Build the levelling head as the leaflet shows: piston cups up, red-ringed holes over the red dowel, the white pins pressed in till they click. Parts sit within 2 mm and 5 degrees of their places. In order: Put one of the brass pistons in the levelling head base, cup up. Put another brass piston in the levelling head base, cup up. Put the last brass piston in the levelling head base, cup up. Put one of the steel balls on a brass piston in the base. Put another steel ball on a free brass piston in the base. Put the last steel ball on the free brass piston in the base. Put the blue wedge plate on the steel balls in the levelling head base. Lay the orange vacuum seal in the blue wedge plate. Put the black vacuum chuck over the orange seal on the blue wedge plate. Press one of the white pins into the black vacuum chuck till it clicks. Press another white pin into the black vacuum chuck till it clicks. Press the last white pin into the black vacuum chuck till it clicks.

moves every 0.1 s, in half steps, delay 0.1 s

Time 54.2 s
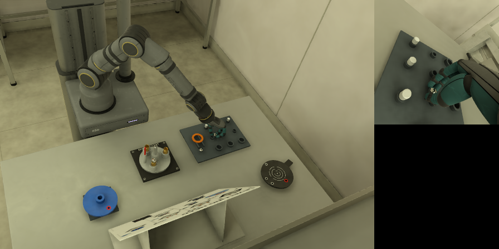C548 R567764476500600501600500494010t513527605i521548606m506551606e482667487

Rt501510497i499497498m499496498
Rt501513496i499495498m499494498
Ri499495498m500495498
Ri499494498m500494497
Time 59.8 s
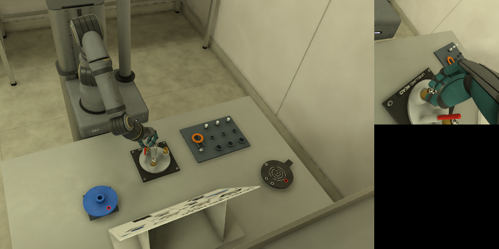C548 R497751446500600501580500560018t512524604i520553605m506557606e446656480

hold
R500498500
R501486502
R505472503
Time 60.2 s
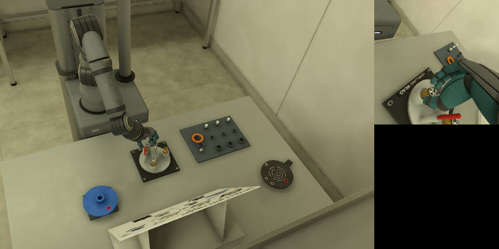C548 R497751446500600501580500560025t513521604i520558605m506559606e446656480

R524460504500502500500
R547458504500506500500
R575476507500512500500
R594500513500518500500
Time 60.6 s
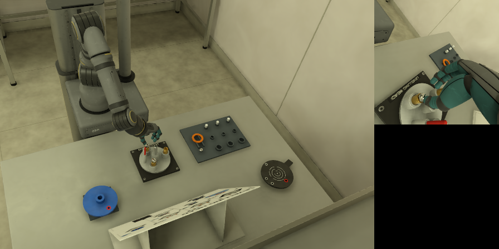C548 R502745447500600500582500558025t513521604i520558605m506559606e447655483

R608518517500522500500
R613526518500524500500
R618530517500526500500
R618534514500526497500
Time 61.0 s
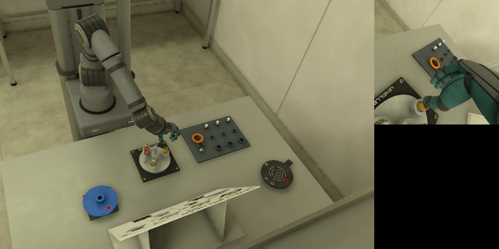C548 R521748450499600501588501547025t513520604i520558605m506559606e453658477

R615536514500526497500
R610534513499524498500
R593530511499518498500
R573526509499512498500
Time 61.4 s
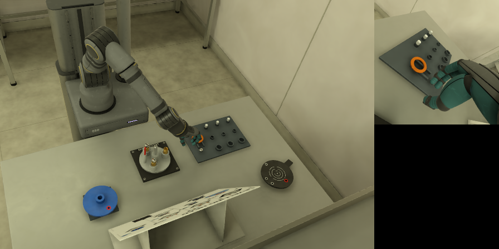C548 R539753453499600501594500534025t513520604i520558605m506559606e460662471

R549526504499508498500
R534524504
R517516502
hold
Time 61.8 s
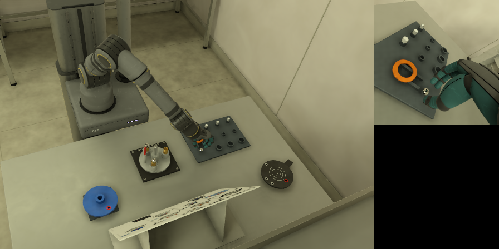C548 R551758455499600501596500529025t513520604i520558605m506559606e468667468

hold
R499500498
hold
Rt500499500i500501500
R499508498
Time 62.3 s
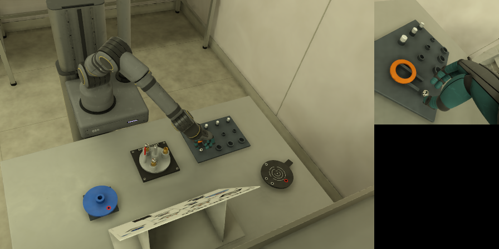C548 R551759455500600501596500529026t513520604i520558605m506559606e468667468

R499518498
R500524500
R500522500
R497518500
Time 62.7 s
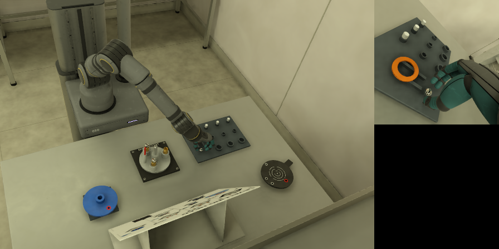C548 R551763455500600501596500529027t513520604i520559605m506559606e469669466

R497514500
hold
hold
R499500498m500501500
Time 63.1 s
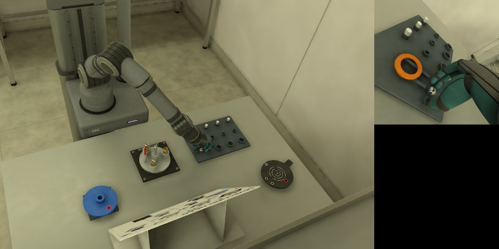C548 R551764455500600501596500529027t513520604i520559605m506559605e470670466

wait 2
Rt500505500i500496500m500495500
hold
Ri500496500m500495500
Rt500504500i500496500m500495500
Rt500504500i500496500m500495500
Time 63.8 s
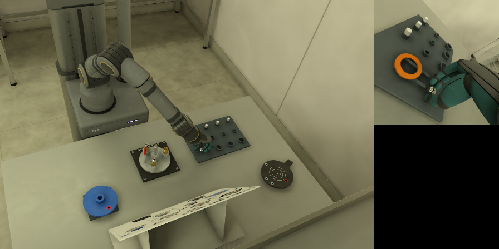C548 R551764455500600501596500529018t513524604i520555605m506554605e470670466

Rt500504500i500496500m500495500
Rt500504500i500496500m500495500
Rt500499500i500496500m500499500
Ri500495500
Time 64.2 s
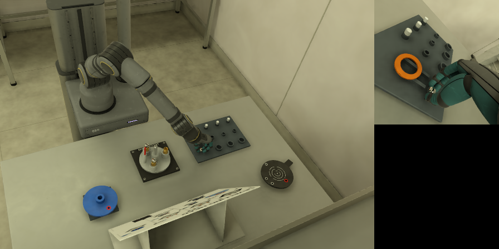C548 R551764455500600501596500529011t513526605i520551605m506550606e470670466

Rt500506499i500499500m500497499
R499492498t501511497i500499499m499495498
R496482498t501514496i499498498m499494497
R485472497500504500500i499496498
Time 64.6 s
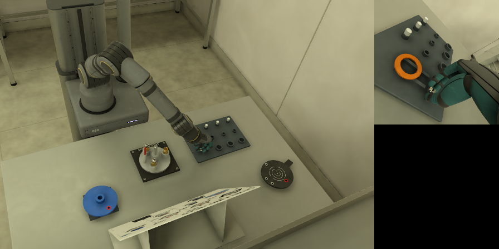C548 R551763455500600501596500529009t513528604i520551605m505549605e469669466

R464466493500508500500i499494498m500494497
R440462486500514500500m500494498
R417462479500522500500
R402462473500530500500
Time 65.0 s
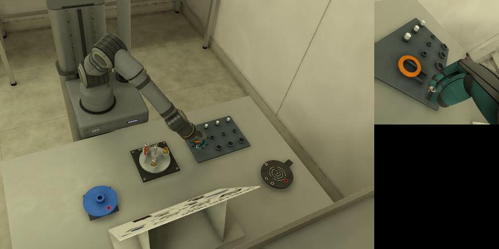C548 R544758453500600501597500523008t513528604i520551605m505548605e464665469

R395462470500536500500
R402464470500534500500
R412468472501528502500
R427476476501520502500
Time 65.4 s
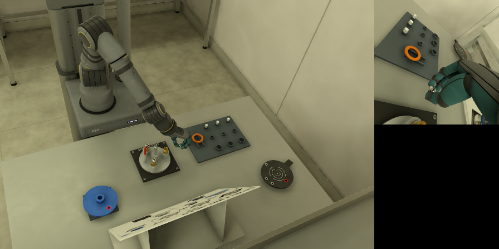C548 R527751448500600500600500502008t513528604i520550605m505548605e452657479

R444482481501514502500
R459490487500508500500
R473500491
R482504494500502500500
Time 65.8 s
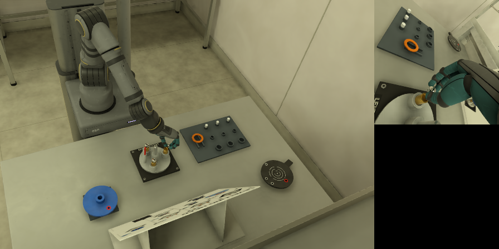C548 R517748445500600500600500494008t513528604i520550605m505548605e449654487

hold
hold
hold
R497502500
R496506501
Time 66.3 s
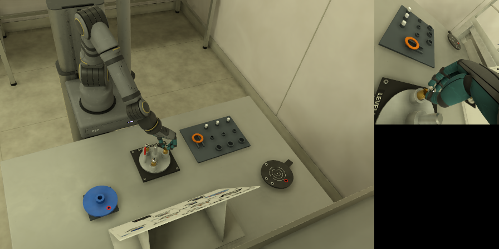C548 R516749445500600500600500493008t513528604i520550605m505548605e448653488

R494510499
R497510500
R499508498
R500506497
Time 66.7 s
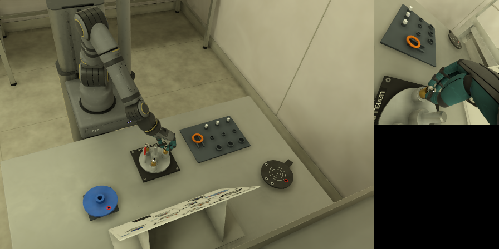C548 R515751445500600501600500493008t513528604i520550605m505548605e448654487

hold
hold
hold
Rt500509498i499495499m500496499
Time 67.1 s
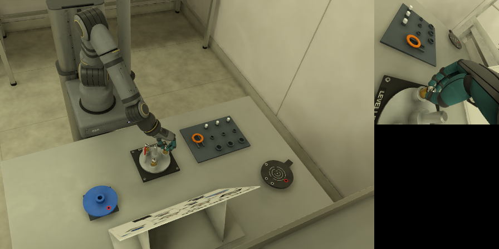C548 R515751445500600500600500493008t513528604i520550605m505548605e448654486

Rt500503499i500498499m500499499
Rt500499500i500501500m500501500
Rt500499500i500502500m500502500
Rt500499499i500503500m500502500
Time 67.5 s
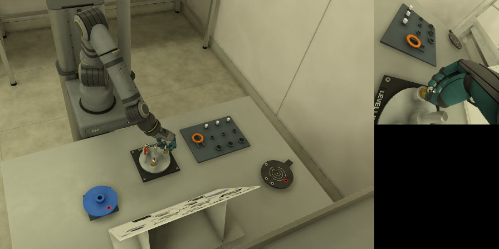C548 R515751445500600500600500493011t513526605i521551605m505548605e448654486

Rt500498500i500503500m500503501
Rt500495500i500506500m500509501
Rt500494500m500511501
Rt500496500m500512500
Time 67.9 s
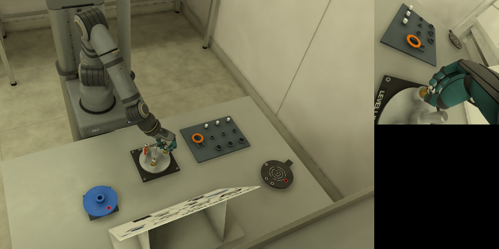C548 R515751445500600500600500493018t513523605i521556605m505552605e448654486

Rm500505500
R500496500m501500500
R500484500m500498500
R497466500i499500500m500498500
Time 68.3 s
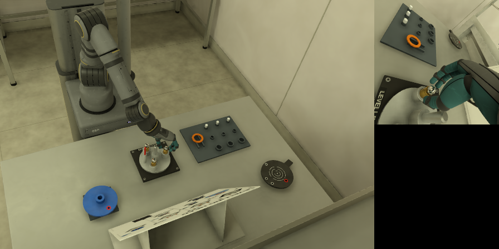C548 R515751445500600501600500493026t513520604i521558605m506559605e448654487

R493440495500496500500
R487418490500494500500
R470414468500488500500
R448426444500484500500
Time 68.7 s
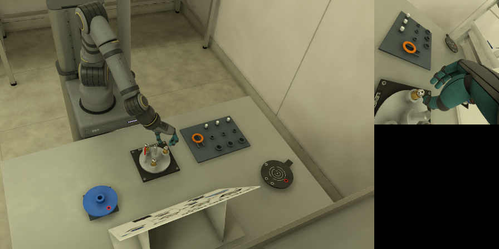C548 R513738443500600500600500497025t513520604i520558605m505558605e447652495

R427460420501480502500
R413492408501476502500
R407516405501474502500
R407530408500472500500
